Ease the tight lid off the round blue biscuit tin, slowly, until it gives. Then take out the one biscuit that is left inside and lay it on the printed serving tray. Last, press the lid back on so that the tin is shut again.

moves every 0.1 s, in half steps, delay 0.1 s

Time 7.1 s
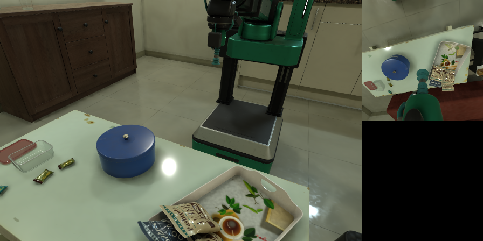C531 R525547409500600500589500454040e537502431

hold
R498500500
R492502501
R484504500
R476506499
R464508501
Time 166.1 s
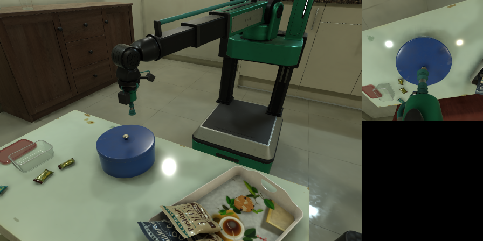C531 R460591414500600500589500454040e478541431

R516448516
R516454514
R514460512
R511470511
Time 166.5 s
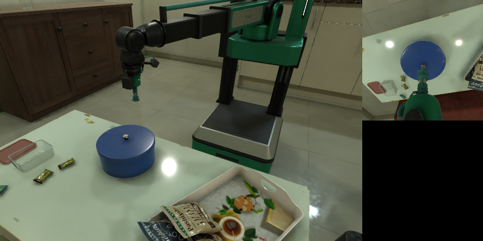C531 R463580418500600500589500454040e481531435

R507480507
R504488503
R502494502
hold
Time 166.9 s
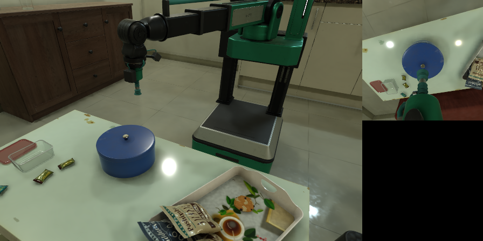C531 R465576419500600500589500454040e483527436

hold
hold
hold
hold
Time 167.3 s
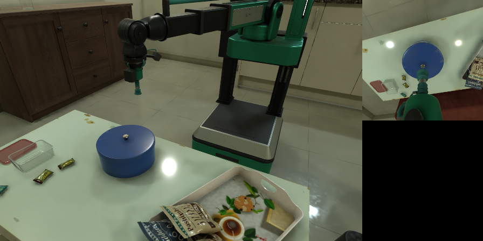C531 R465576419500600500589500454040e483527437

hold
hold
hold
hold
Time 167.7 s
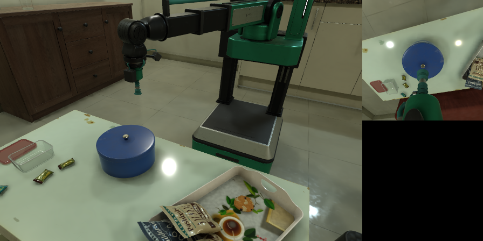C531 R465576419500600500589500454040e483527437

done
